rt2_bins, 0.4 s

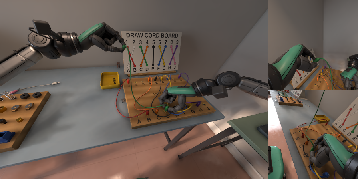R 410 -217 840, -19 29 -94, 76 65 4, 2, tips 18 33 107, 18 56 110, 6 45 62, -10 43 56, -22 42 51. L 565 -44 1051, -11 -88 -46, -61 42 -66, 1, tips 15 -36 124, 16 -58 125, 6 -45 63, -10 -43 56, -22 -42 50. Base. Camera 214 -18 1166, 71 -18 -68, -19 -98 6

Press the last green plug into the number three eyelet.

0 128 128 125 128 128 128 255 129 136 123 130 121 122 128 128 129 128 128 128 128 127 128 128 128 128 128 128 128 254 128 128 128 128 128 128 128 128 128 128 128 128 128 128 128 128 128 128
